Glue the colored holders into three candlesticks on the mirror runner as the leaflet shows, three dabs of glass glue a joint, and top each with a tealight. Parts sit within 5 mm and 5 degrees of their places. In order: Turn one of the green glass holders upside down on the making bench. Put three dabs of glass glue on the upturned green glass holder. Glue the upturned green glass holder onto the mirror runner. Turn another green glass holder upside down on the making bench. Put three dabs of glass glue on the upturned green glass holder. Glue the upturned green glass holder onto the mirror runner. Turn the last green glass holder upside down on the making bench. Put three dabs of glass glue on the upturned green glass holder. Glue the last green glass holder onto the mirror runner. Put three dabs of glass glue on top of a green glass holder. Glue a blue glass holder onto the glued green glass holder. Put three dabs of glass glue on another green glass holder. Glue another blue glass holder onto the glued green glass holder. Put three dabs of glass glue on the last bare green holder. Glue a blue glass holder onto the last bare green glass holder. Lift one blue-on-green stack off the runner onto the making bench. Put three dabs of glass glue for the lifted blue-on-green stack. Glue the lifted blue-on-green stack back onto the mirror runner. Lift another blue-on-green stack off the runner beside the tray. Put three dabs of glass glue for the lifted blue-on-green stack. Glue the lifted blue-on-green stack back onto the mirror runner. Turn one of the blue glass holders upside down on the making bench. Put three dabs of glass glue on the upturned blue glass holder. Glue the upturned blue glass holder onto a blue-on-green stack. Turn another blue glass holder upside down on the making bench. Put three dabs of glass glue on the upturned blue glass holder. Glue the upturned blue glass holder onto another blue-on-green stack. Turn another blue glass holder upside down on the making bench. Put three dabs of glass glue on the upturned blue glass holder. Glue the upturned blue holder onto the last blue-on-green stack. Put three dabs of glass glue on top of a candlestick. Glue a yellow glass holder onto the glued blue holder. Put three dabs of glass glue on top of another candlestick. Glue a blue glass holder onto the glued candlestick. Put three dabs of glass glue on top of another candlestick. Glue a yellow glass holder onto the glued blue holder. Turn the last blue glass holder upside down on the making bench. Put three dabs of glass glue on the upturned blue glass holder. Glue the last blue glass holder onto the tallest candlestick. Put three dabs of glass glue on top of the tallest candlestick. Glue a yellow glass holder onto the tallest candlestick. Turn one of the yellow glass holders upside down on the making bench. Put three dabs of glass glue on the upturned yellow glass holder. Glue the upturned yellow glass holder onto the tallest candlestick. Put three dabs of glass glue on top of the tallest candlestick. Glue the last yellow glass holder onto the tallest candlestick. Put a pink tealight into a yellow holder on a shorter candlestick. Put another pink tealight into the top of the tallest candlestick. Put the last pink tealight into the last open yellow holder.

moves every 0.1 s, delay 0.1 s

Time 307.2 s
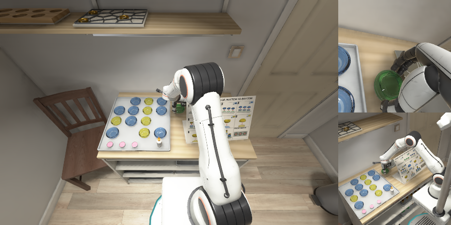C549 R521692431501600501564499577080t522516677i534618678m509617678r486561580l468560572e522556330 E500550

R525487516500498500500
R529488518500498500500
R531489518500498500500
R532492516
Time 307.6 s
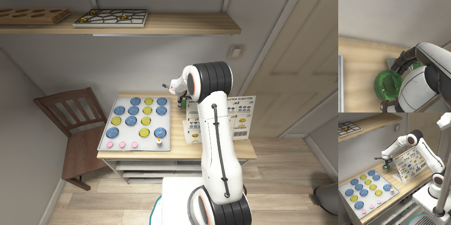C549 R532687437501600500562499578080t522516677i534618678m509617678r486561579l468559572e528555331 E500550

R534496515501498500500
R533500514
R533501514501499500500
R528502512501499500500
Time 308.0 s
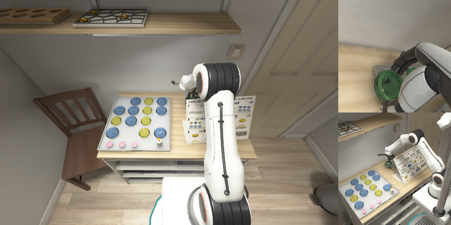C549 R546686445500600500560500580080t522516677i534618678m509617678r486561579l468559572e534557334 E500550

R520503509
R512505505501499499500
R506507502
R504508500
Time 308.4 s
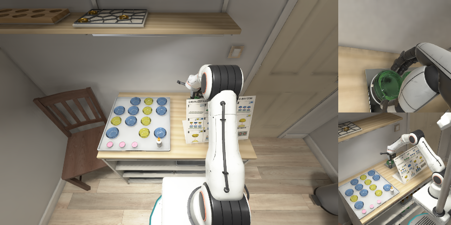C549 R554689448501600500559499581080t522516677i534618678m509617678r486561579l468559572e539561337 E500550

R503509500
R502507500
R501504500
hold
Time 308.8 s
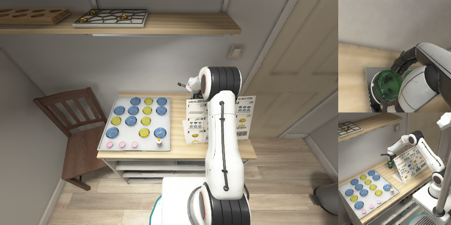C549 R555693449501600501559499581080t522516677i534618678m509617678r486561579l468559572e539563338 E500550

R500500499
R500499499
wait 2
R500499499
R500500499
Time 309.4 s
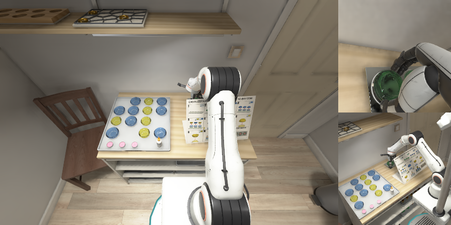C549 R555693449501600501559499581080t522516677i534618678m509617678r486561579l468559572e539563339 E500550

R500502498
R500502498
R500502499
R500501499
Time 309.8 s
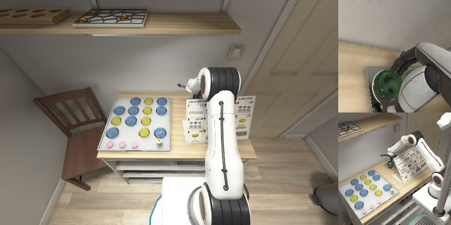C549 R555695448501600501559499581080t522516677i534618678m509617678r486561579l468559572e539564339 E500550

R500501499
R500501499
hold
R500499499
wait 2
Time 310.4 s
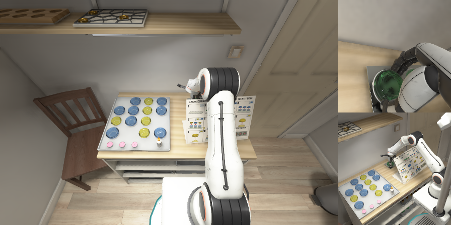C549 R555695449501600501559499581080t522516677i534618678m509617678r486561579l468559572e539564340 E500550

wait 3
R501499499
R502498499
hold
R502499499
hold
hold
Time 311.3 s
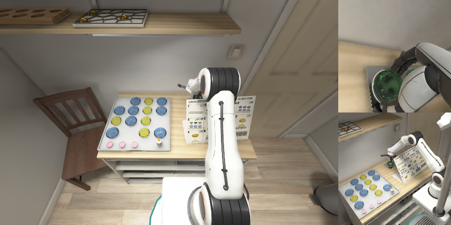C549 R555695448501600501559499581080t522516677i534618678m509617678r486561579l468559572e539564339 E500550

hold
R500499500t500506500i500497500m500496499
Rt500499500i500499500m500499500
Ri500501500m500501500
Rt500499500i500502500m500502500
Rt500499500i500503500m500503500
Rt500498500i500503500m500503500
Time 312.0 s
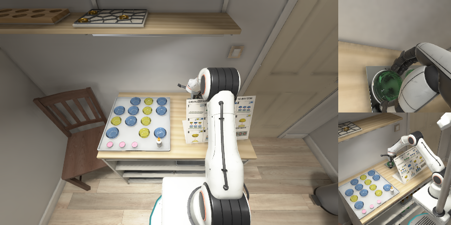C549 R555695449501600501559499581084t522513677i534619678m509618678r486561579l468559572e539564340 E500550

Rt500491500i500508500m500508500r500497504l501498504
Rm500508500r500496505
Rt500495500r500498509l501497508
Rt500499500r500499505l500499505
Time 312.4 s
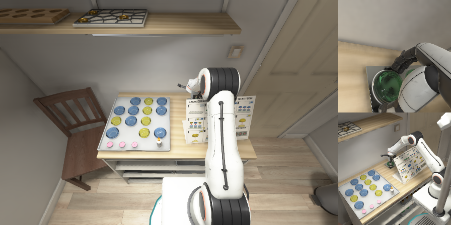C549 R555695449501600501559499581100t521505677i534627678m509627678r486558584l469557576e539564340 E500550

Rr500500503l500499503
R501499499r500500503l501500502
Rr500500503l501500502
Ri499500500r500500503l501500502
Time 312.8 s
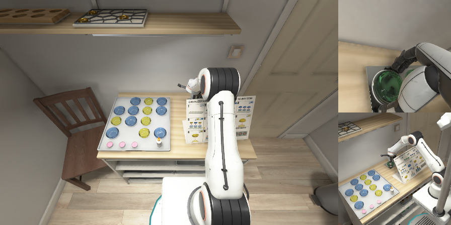C549 R555695449501600501559499581101t521505677i534627678m509628678r486558590l469556581e539564340 E500550

Rr500500503l500500503
hold
hold
R500497499
R500494499l501499500
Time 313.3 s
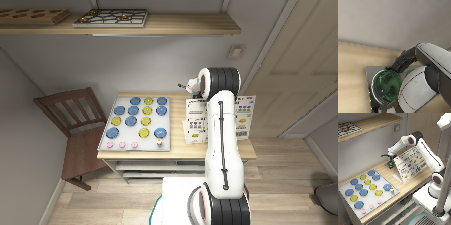C549 R555695449501600501559499581101t521505677i533628678m509628678r486558593l469556584e539564340 E500550

R501489499
R500485498
R496481497499500500500
R490479495498499498500
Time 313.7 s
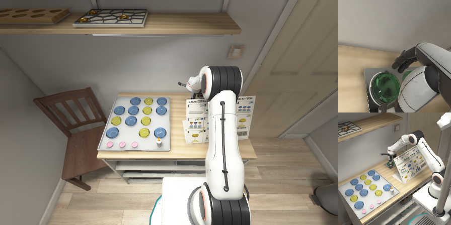C549 R555690448501600501559499581101t521505677i533628678m509628678r486558593l470555584e539562338 E500550

R481479489495498495500
R473480483493496493500
R464481478492495491500
R457480474490494489500
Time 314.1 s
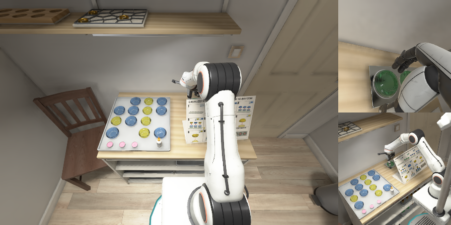C549 R546682443509599494555500583101t521505677i533628678m509628678r486558593l470555584e535557334 E500550

R455480470490492489500
R457481469490491490500
R460481468490491491500
R461481467489490491500
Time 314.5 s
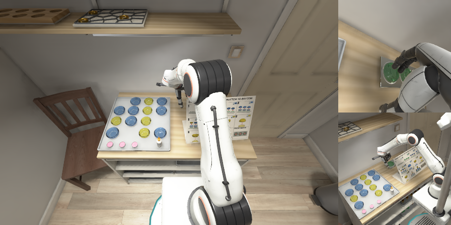C549 R528673430526595484545503589101t521505677i533628678m509628678r486558593l470555584e525552327 E500550

R462481466489488492500
R465481467490487493500
R469483468490486494500
R471484469490485495500
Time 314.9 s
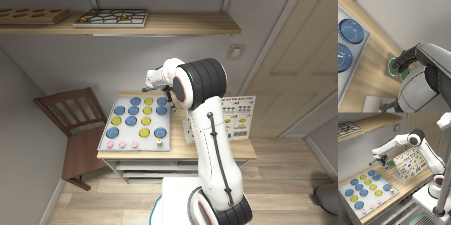C549 R513664416541588478529511595101t521505677i533628678m509628678r486558593l470555584e518547319 E500550

R473485469491485495500
R475486469492485495500
R478488471492485496500
R481490473491485496500
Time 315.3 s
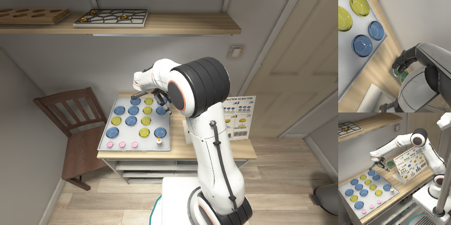C549 R502658403554582479508520598101t521505677i533628678m509628678r486558593l470555584e515542310 E500550

R483491474492484496500
R485491474493484496500
R486491474493484497500
R487493476493484497500
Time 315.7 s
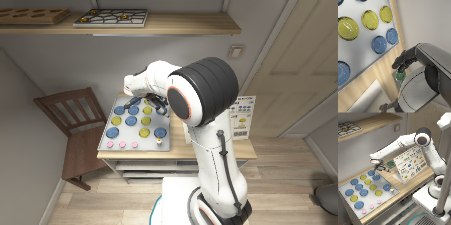C549 R495654392564576485485531594101t521505677i533628678m509628678r486558593l470555584e515538302 E500550

R488495478493484496500
R489496479494484496500
R491495480495484497500
R492495480494484497500
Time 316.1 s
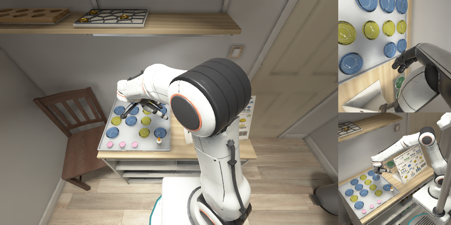C549 R490651384571570496465540584101t521505677i533628678m509628678r486558593l470555584e516535296 E500550

R492496480494484497500
R492498481495484497500
R493499482495485496500
R494499483495484496500
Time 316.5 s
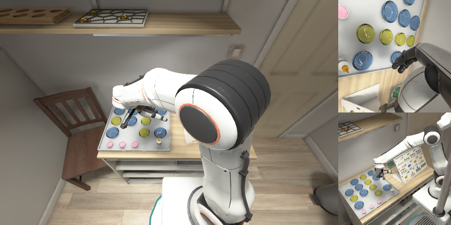C549 R486650376574566509448549570101t521505677i533628678m509628678r486558593l470555584e519532290 E500550

R495500484496484497500
R495500484496484497500
R495500484496484496500
R496500485496484496500
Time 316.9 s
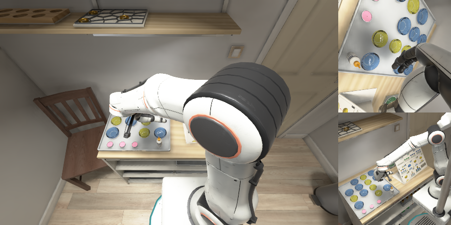C549 R483650370574563525435556552101t521505677i533628678m509628678r486558593l470555584e521531285 E500550

R495501484496483496500
R496502485496484495500
R496503486497484495500
R496503487497484496500
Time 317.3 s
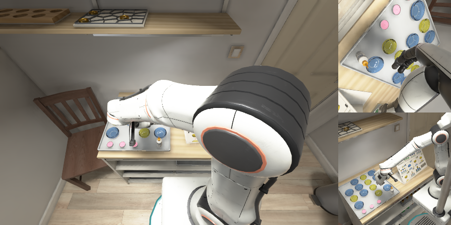C549 R480651365570558540429564531101t521505677i533628678m509628678r486558593l470555584e524529281 E500550

R496502487497484496500
R497502487497484495500
R498503489497486495500
R498503490497488496500
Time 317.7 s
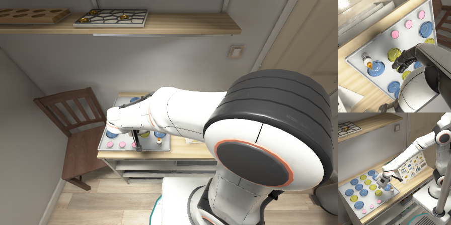C549 R477652360563555555429570510101t521505677i533628678m509628678r486558593l470555584e526529278 E500550

R499502494498492498500
R500500497499496499500
hold
R501500499
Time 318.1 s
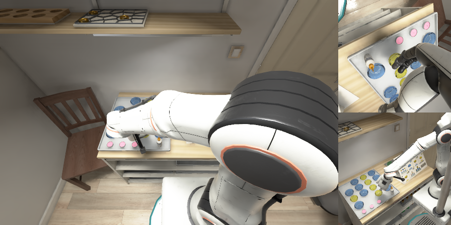C549 R476652358558554561431573501101t521505677i533628678m509628678r486558593l470555584e527528276 E500550

hold
hold
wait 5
R500500499500497499500t500505500i500493500m500494500
R500501497499495498500t500511500i500488500m500489500
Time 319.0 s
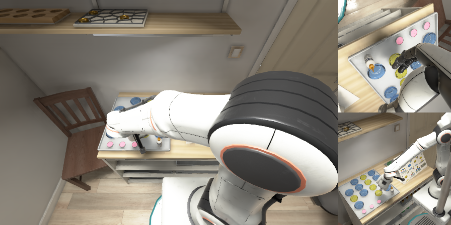C549 R476653358558554561431573501101t521505677i533627678m509627678r486558593l470555584e527528276 E500550

R500503494499492497500t500512500i500487500m500488500
R499504492499489496500t500511500i500489500m500488500
R499506490499486494500t500509500i500495500m500495500
R499506489498484493500t500502500i500497500m500496500
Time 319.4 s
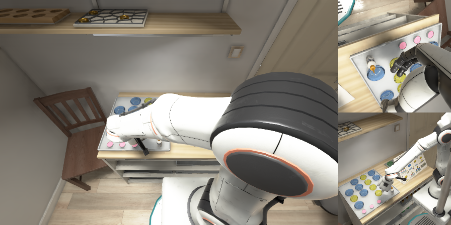C549 R475654355552552568436577490071t522519677i533612678m509612678r486558593l470555584e528528276 E500550

R499506489498484493500t500502500m500498500
R499506490498484493500i500498500
R500507490498485493500t500506499i500496500m500496499r500500497l500501498
R500507490498485492500t500501500i501500500m500499500r500499500l500501500
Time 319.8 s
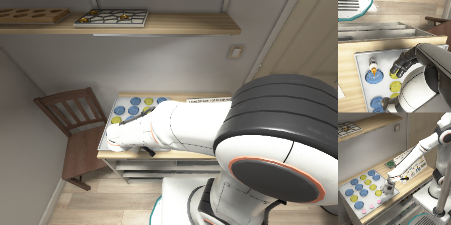C549 R474657351539548578450583474066t522522677i533610678m509610678r486558593l470555584e528528275 E500550

R500507491497485491500m500501500l500500501
R500508492497486491500i500502500r500500502
R501509493498486491500m500501500
R501509493498486491500
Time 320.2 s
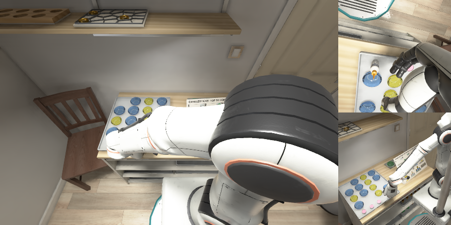C549 R472661348527547584469587462065t521523677i534610678m509610678r486557594l470555585e527528275 E500550

R501509492498486490500
R502508493498486490500
R503508494498487489500
R504509495498488488500
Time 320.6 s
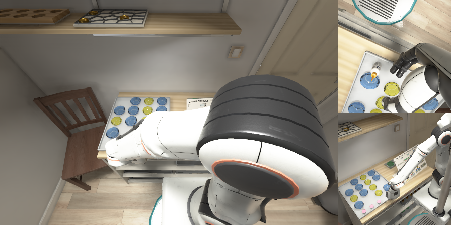C549 R472664345515546588493589455065t521523677i533610678m509610678r486557594l470555585e524529276 E500550

R503510496499488488500
R503509496499488488500
R504508496498488487500
R504508497498489487500
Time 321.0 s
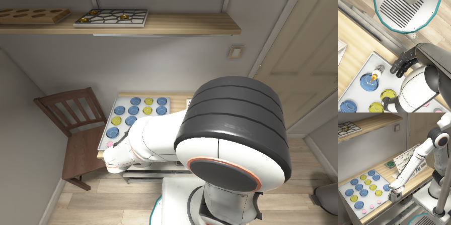C549 R473669343507545589518587454065t521523677i533610678m509610678r486557594l470555585e518530277 E500550

R505508498499490486500
R505508498499491486500
R505508498499491486500
R506508498499491485500
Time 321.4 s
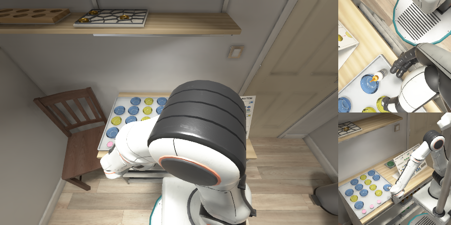C549 R474673342502546589544579457065t521523677i533610678m509610678r486557594l470555585e510533279 E500550

R507508499500492484500
R507508499500493485500
R506507499500493484500
R506506500500494484500
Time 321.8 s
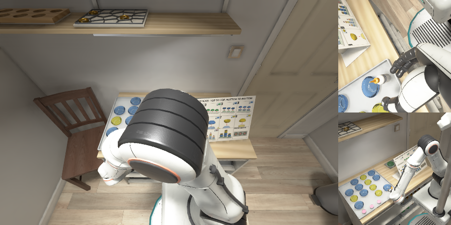C549 R477676341502547588566565464065t521523677i533610678m509610678r486557594l470555585e500537280 E500550

R505505501501494484500
R506506501501494484500
R506506500501494483500
R505505499501495483500
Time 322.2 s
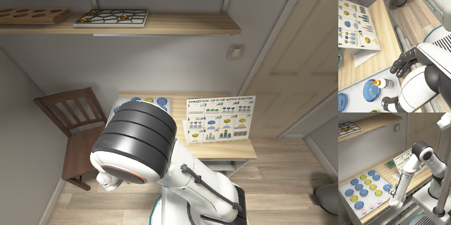C549 R479679342505546589584546471065t521523677i533610678m509610678r486557594l470555585e490544281 E500550

R505504499502496483500
R505505499502496483500
R504505499503496483500
R504505498503497484500
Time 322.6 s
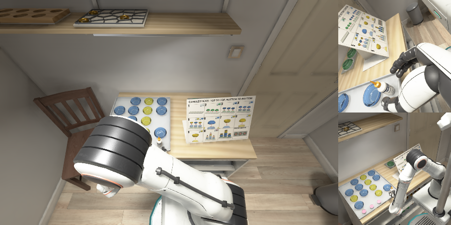C549 R481681341511542590595523478065t521523677i533610678m509610678r486557594l470555585e479553281 E500550

R504504498502497485500
R504504499502497487500
R504503499502498491500
R502501500502499495500
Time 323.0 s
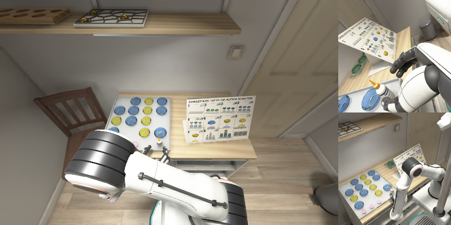C549 R483683341515537592598502483065t521523677i533610678m509610678r486557594l470555585e470563281 E500550

hold
R501500500500500500500
hold
hold
R501501502
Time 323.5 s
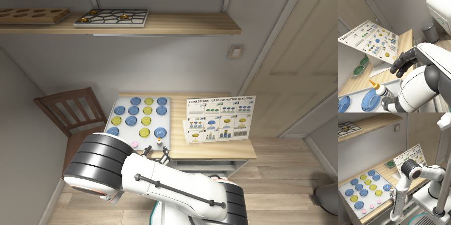C549 R483683340516536592599500483065t521523677i533610678m509610678r486557594l470555585e468565281 E500550

R502502505
R502504509
R503507511
R503509512
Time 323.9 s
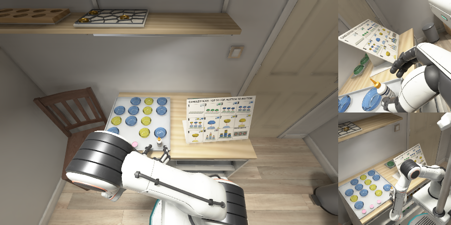C549 R484685343516536592599500483065t521523677i533610678m509610678r486557594l470555585e468566282 E500550

R503509514
R503508514
R504508513
R503506512
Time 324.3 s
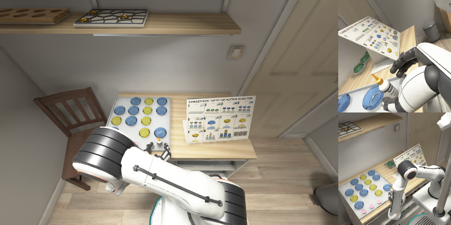C549 R485689349516536592599500483065t521523677i533610678m509610678r486557594l470555585e467570287 E500550

R503505511500501500500
R502504509
R502503507
R502502505
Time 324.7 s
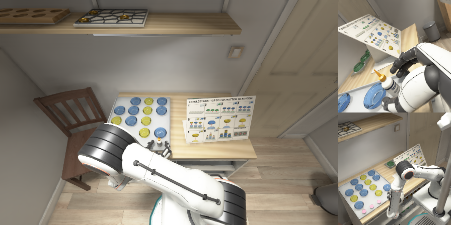C549 R485691354517536592598499482065t521523677i533610678m509610678r486557594l470555585e466573291 E500550

R501501503
hold
R501499500
hold
hold
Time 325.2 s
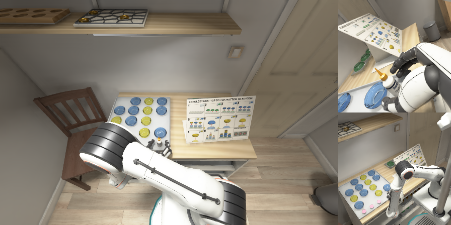C549 R486692355517536592598499482065t521523677i533610678m509610678r486557594l470555585e466573293 E500550

Rt500503500i500498500m500497500
Rt500505500i500496500m500495500
Rt500505500i500496500
Rt500505500i500496500m500495500
Rt500504500i500496500m500495500
